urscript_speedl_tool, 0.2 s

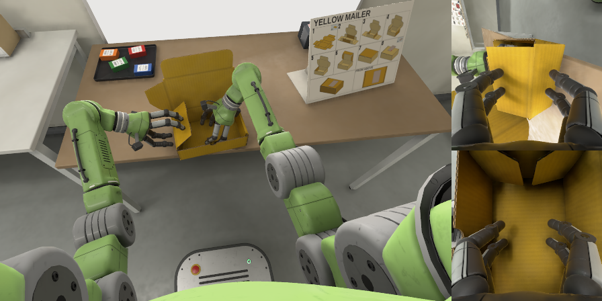R -58 658 455, -48 87 -12, -24 0 97, 70, tips 18 -43 146, 18 43 146, -18 43 146, -18 -43 147. L -171 601 417, 80 57 20, -55 82 -15, 75, tips 19 45 147, 18 -46 147, -18 -47 146, -18 43 147. Base. Camera 1425, 0 87 50, 100 0 0

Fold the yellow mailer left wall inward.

speedl(in_tool([0.000, 0.000, 0.000, 0.00, 0.00, 0.00]), a=5) # right
rq_move(113) # right
set_thumb([0.000, 0.000, 0.000]) # right
set_index([0.000, 0.000, 0.000]) # right
set_middle([0.000, 0.000, 0.000]) # right
set_ring([0.000, 0.006, 0.002]) # right
speedl(in_tool([0.001, 0.001, 0.040, -0.55, -0.01, 0.00]), a=5) # left
rq_move(224) # left
set_thumb([0.000, -0.116, -0.030]) # left
set_index([0.000, 0.154, -0.048]) # left
set_middle([0.000, 0.155, -0.046]) # left
set_ring([0.000, -0.150, -0.051]) # left
set_base([0.000, 0.000, 0.00])
